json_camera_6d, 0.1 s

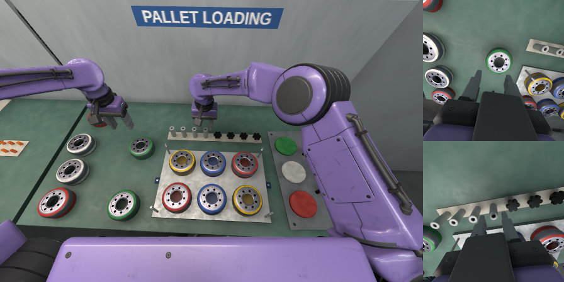R -26 -63 707, 0 54 84, 100 3 -2, 36. L -329 -59 604, 0 54 84, 100 4 -2, 52. Base. Head 0 57. Camera 647, 0 -54 -84
{"right": {"position": [-0.026, -0.063, 0.707], "rotation": [0.039, -0.839, 0.542, 0.999, 0.035, -0.019], "gripper": 0.036}, "left": {"position": [-0.329, -0.059, 0.604], "rotation": [0.045, -0.841, 0.539, 0.999, 0.039, -0.023], "gripper": 0.052}, "base": [0.000, 0.000, 0.000], "head": [0.001, 0.999]}

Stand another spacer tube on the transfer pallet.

{"right": {"position": [-0.027, -0.055, 0.724], "rotation": [0.038, -0.840, 0.541, 0.999, 0.034, -0.018], "gripper": 0.036}, "left": {"position": [-0.329, -0.059, 0.604], "rotation": [0.045, -0.841, 0.539, 0.999, 0.039, -0.023], "gripper": 0.052}, "base": [0.000, 0.000, 0.000], "head": [0.001, 0.999]}
